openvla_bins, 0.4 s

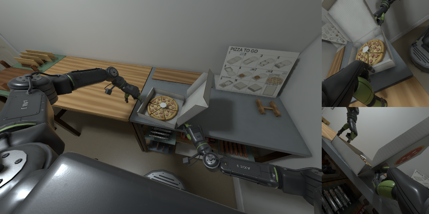R 152 136 660, -15 0 99, -20 -98 -3, 0, tips 32 78 94, 28 108 122, 5 40 64, -10 37 59, -22 37 55. L -174 -33 731, -5 60 80, -99 -11 1, 56, tips 15 2 125, 15 -94 126, 6 -44 74, -10 -40 66, -21 -39 60. Base. Head 17 53. Camera 1435, 0 -60 -80

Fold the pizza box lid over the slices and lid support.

126 109 121 113 120 111 0 128 128 128 128 128 128 128 128 128 128 128 128 128 128 128 128 128 128 128 128 128 157 128 128 128 128 126 128 128 128 128 128 128 128 128 128 128 128 128 128 128 128
